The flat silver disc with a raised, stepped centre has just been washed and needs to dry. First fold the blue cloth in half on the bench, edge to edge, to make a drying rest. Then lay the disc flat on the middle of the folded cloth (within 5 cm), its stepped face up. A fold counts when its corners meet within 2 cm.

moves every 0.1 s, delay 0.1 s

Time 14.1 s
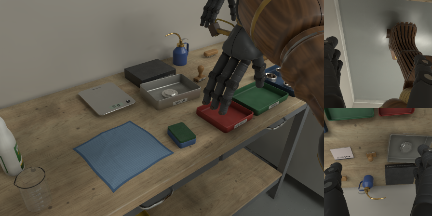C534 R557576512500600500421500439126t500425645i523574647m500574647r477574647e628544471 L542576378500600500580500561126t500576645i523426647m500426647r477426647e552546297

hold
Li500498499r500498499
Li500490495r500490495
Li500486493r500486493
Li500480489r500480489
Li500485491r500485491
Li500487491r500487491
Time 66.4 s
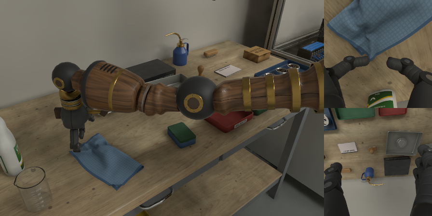C534 R557551512500600500421500439126t500425645i523574647m500574647r477574647e628520472 L438642412497600505506505400027t500523629i523397629m500479630r477400632e521582381

L482510517505498512500
L482512515505498512500
L483511512505499511500
L489507508503499507500
hold
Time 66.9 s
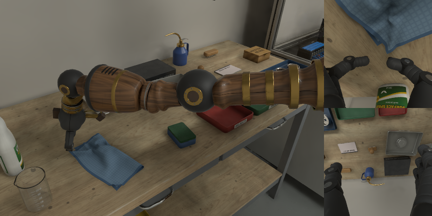C534 R557551512500600500421500439126t500425645i523574647m500574647r477574647e628519471 L428648420478597513507515401027t500523629i523397629m500479630r477400632e522580385

L500499501501500501500
hold
hold
hold
hold
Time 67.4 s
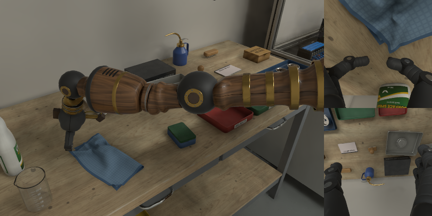C534 R557551512500600500421500439126t500425645i523574647m500574647r477574647e628519471 L428648421477596514507516402027t500523629i523397629m500479630r477400632e522581385

hold
L500500499
hold
hold
R500500500
hold
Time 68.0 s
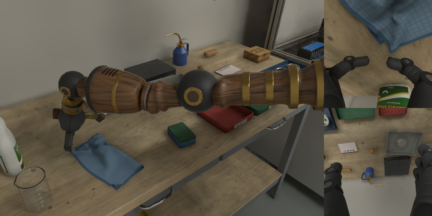C534 R557551512500600500421500439126t500425645i523574647m500574647r477574647e628519471 L428649421477596514507516402027t500523629i523397629m500479630r477400632e522580386

L501501499499500501500
R500499500 L500508498496499502500
R500500501 L499514500495499502500e501487509
L499514501e499483510
L501511499499500502500
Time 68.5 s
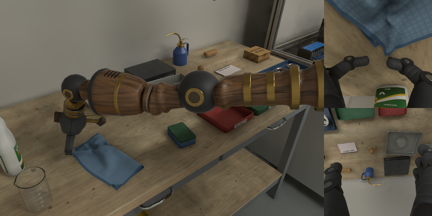C534 R557551512500600500421500439126t500425645i523574647m500574647r477574647e628519471 L428652419475596509508512401027t500523629i523397629m500479630r477400632e522580387

L500509498500500502500
R500499498 L500508497e505518494
Le504516494
hold
hold
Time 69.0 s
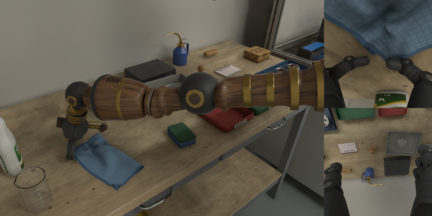C534 R557551512500600500421500439126t500425645i523574647m500574647r477574647e628520472 L428656419473596509508511401025t500522628i523397629m500479630r477400632e523583387

hold
L502501503
L504501506t500501501
L504501507t500502501
L504500507
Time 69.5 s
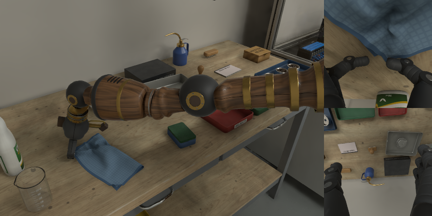C534 R557551512500600500421500439126t500425645i523574647m500574647r477574647e628520472 L428656420473596509508511401026t500522628i523397629m500479630r477400632e524585387

L505500508500500499500
L505501507t500501501
hold
L501500501
hold
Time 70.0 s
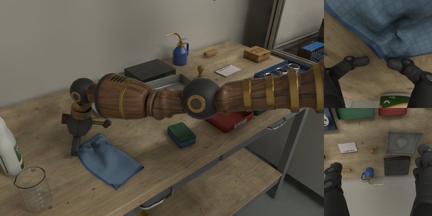C534 R557551512500600500421500439126t500425645i523574647m500574647r477574647e628520472 L430656424473596509508511401027t500523629i523397629m500479630r477400632e525587388

Lt500500501
hold
Re501496499 L501496501500500499500
L501490501t500500501
L501484501
L502482500t500499499
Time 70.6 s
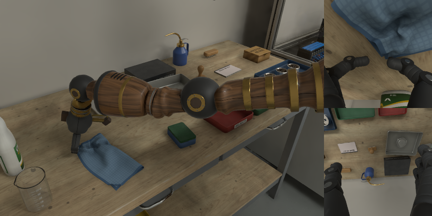C534 R557551512500600500421500439126t500425645i523574647m500574647r477574647e628519471 L431654424475596508508511401027t500524630i523397629m500479630r477400632e524586388

L503481500
L503483500
L501489500
hold
hold
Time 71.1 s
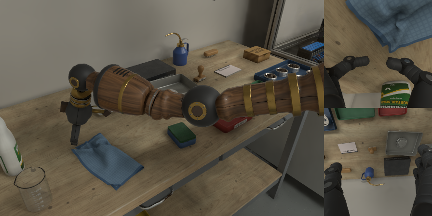C534 R557551512500600500421500439126t500425645i523574647m500574647r477574647e628519471 L431646424474596509508511401026t500523629i523397629m500479630r477400632e525590385

hold
L498505494499502499500
L497511489498504499500
L496513488498505499500
L496513488499505499500
L497511492499504500500
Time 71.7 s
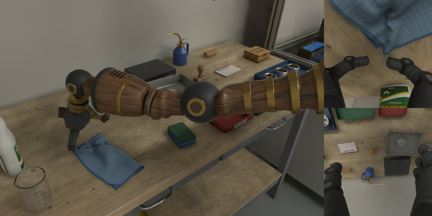C534 R557551512500600500421500439126t500425645i523574647m500574647r477574647e628519471 L430650421476597508503509400026t500523629i523397629m500479630r477400632e524587385

L499510496
L500509500500500501500
L500509500
L501506500500500501500
hold
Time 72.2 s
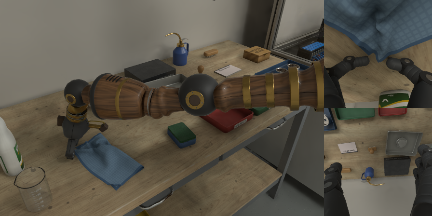C534 R557551512500600500421500439126t500425645i523574647m500574647r477574647e628519471 L429656418476597508500508400026t500523629i523397629m500479630r477400632e523583386

hold
L500499499
hold
Lt500497500m500504500r500497497
Lt500496500m500505500
Lt500496500
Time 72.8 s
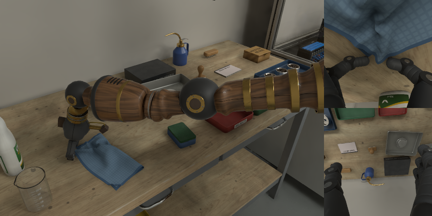C534 R557551512500600500421500439126t500425645i523574647m500574647r477574647e628519471 L429657418475597508500508400025t500522629i523397629m500479630r477400632e523585385

Lt500496500m500505500
Lm500505500
Lt500497500m500505500
Lt500497500m500505500
Lt500496500m500505500
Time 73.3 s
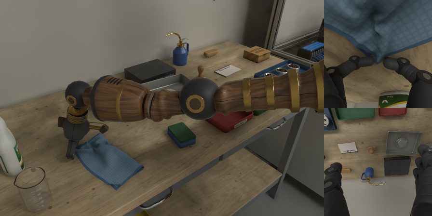C534 R557551512500600500421500439126t500425645i523574647m500574647r477574647e628519471 L429657418475597508500508400013t500517629i523397629m500487630r477401632e523585385

Lt500496500m500505500
Lt500496500m500505500
Lt500495499m500505500
Lm500505500
Lt500495499m500505500
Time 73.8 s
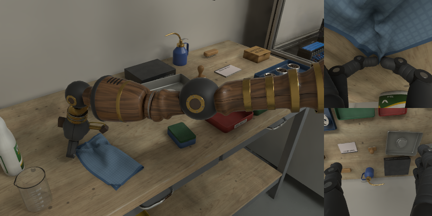C534 R557551512500600500421500439126t500425645i523574647m500574647r477574647e628519471 L429657418475597508500508400001t500512629i523397629m500494631r477401632e523585385

Lt500495499m500506499
Lt500497498m500504498r500497497
Lt500494496i500503503m500508495r500499499
Li500506505r500503503
Li500506505r500505504
Li500506505r500505504
Li500506505r500505504
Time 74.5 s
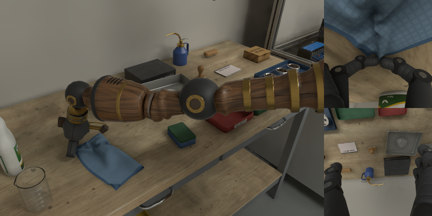C534 R557551512500600500421500439126t500425645i523574647m500574647r477574647e628519471 L429657418475597508500508400000t500512630i523403634m500495631r477405636e523585385

Li500506505m500508495r500504503
Li500506504r500503502
Lm500509495r500502502
Lt500496497i500503502m500507496r500501500
Lt500495497i500505503
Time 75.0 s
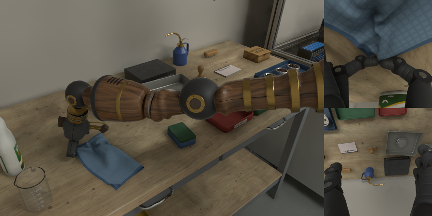C534 R557551512500600500421500439126t500425645i523574647m500574647r477574647e628519471 L429656418475597508500508400000t500512630i523408638m500495631r477410639e523585385

L500500500500500500500i500506504
Li500504503r500496497
Li500504503
Li500502501
Li500499499r500494496
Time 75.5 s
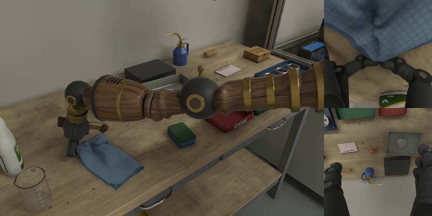C534 R557551512500600500421500439126t500425645i523574647m500574647r477574647e628519471 L429656418476597509500509400000t500512630i523409639m500495631r477414642e523585385

Li500499499
L500501499i500499499m500508496r500496497
Lt500494497i500499500m500509495
Lt500493496i500501500m500510494r500498499
Li500501501m500511493
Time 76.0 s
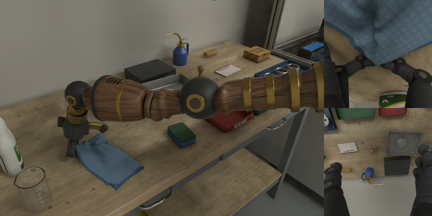C534 R557551512500600500421500439126t500425645i523574647m500574647r477574647e628519471 L429656418476597509500509400000t500511630i523409639m500495631r477414642e523585385

Lt500493496i500503502r500497498
Li500506504m500512493
Lt500492496i500504503r500499499
L502498501
L504493503499500499500
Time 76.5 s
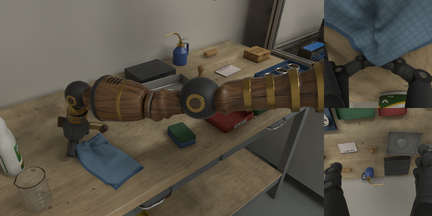C534 R557551512500600500421500439126t500425645i523574647m500574647r477574647e628519471 L429656418476597509500509400000t500511629i523409639m500495631r477414642e523585385

L505491505i500501501
L507493508t500494496m500510494
L509497510t500496497m500507496
L510499511t500496498i500498499r500495496
L508501509i500497498r500494496
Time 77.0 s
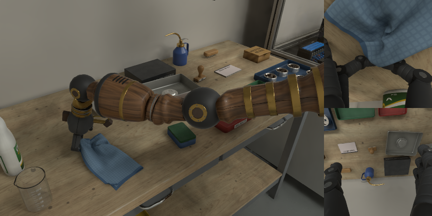C534 R557551512500600500421500439126t500425645i523574647m500574647r477574647e628519471 L433653423476597508500508400000t500511629i523412641m500495631r477416643e525591384

L504502504500500499500r500493495
Li500497498
L500499500r500494496
hold
hold
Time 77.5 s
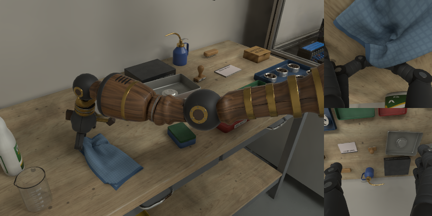C534 R557551512500600500421500439126t500425645i523574647m500574647r477574647e628519471 L435654424477597508500508400000t500511630i523409638m500495631r477413641e526593385

Lr500496497
hold
hold
hold
hold
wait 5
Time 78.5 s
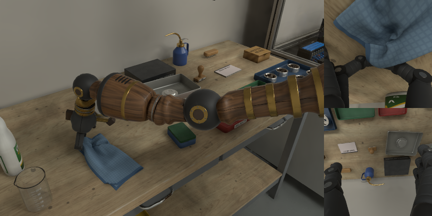C534 R557551512500600500421500439126t500425645i523574647m500574647r477574647e628519471 L435654424477597508500508400000t500511630i523408638m500494631r477412640e526593385

hold
hold
hold
hold
L498500498
L496501495
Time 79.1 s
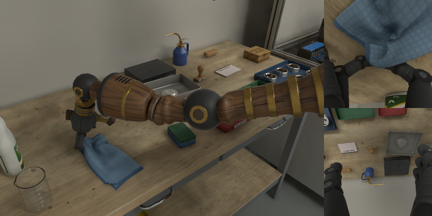C534 R557551512500600500421500439126t500425645i523574647m500574647r477574647e628519471 L435654424477597508500508400000t500511630i523408638m500494631r477412640e526593385

L495501494
L496501495
L498501497
L499500499
hold
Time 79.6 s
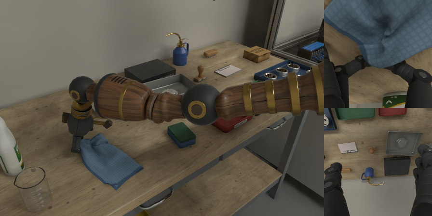C534 R557551512500600500421500439126t500425645i523574647m500574647r477574647e628519471 L433655422477597508500508400000t500511630i523408638m500494631r477412640e525589385

hold
hold
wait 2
L500499501
hold
hold
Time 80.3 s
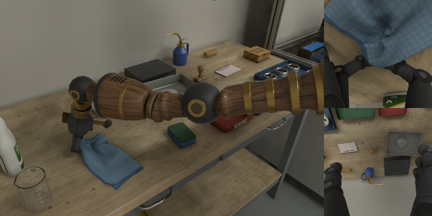C534 R557551512500600500421500439126t500425645i523574647m500574647r477574647e628519471 L432655422477597508500508400000t500511630i523408638m500495631r477412640e525589386

hold
hold
hold
hold
hold
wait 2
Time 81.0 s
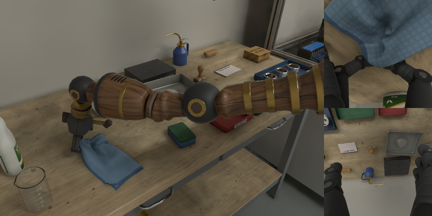C534 R557551512500600500421500439126t500425645i523574647m500574647r477574647e628519471 L432655422477597508500508400000t500511630i523408638m500494631r477412640e525589386

hold
hold
hold
hold
hold
hold
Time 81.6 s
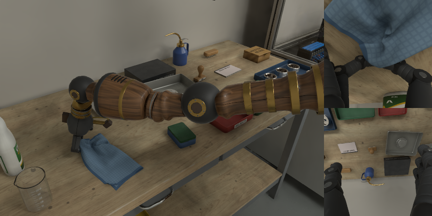C534 R557551512500600500421500439126t500425645i523574647m500574647r477574647e628519471 L432655422477597508500508400000t500511630i523408638m500494631r477412640e525589386

Lt500497498i500498499m500505497r500497498
Lt500502499i500495496m500497499r500496497
Lt500508499i500492494m500489499r500490492
Lt500510500m500486499r500491493
hold
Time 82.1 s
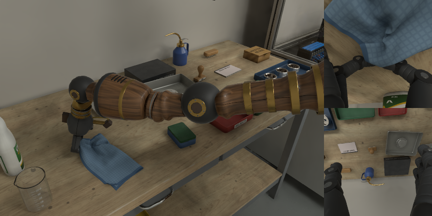C534 R557551512500600500421500439126t500425645i523574647m500574647r477574647e628519471 L432655422477597508500508400008t500515629i523405636m500489630r477409639e525589386

hold
Li500496496r500495496
Lr500495496
Lt500501500i500496496
Li500496496
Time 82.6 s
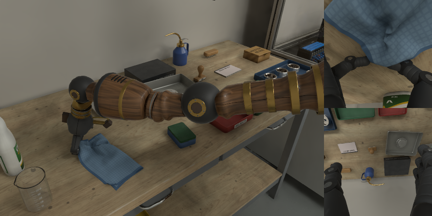C534 R557551512500600500421500439126t500425645i523574647m500574647r477574647e628519471 L432655422477597508500508400024t500522629i523402633m500480630r477404635e525589386

Li500496496r500496497
Lr500496497
Lr500496496
Lr500497497
Lr500496497
L497499500500500501500i500496496r500496496
L492499500501500502500
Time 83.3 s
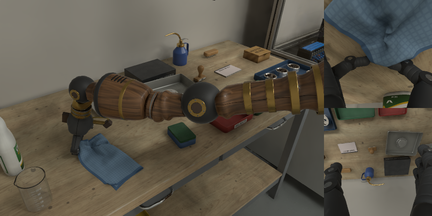C534 R557551512500600500421500439126t500425645i523574647m500574647r477574647e628519471 L432655422477597508500508400024t500522629i523403634m500480630r477399631e525589386

L490498500501500503500
L490497500501500504500
L492494500501500504500i500496497
L495488499
L498484499500500499500
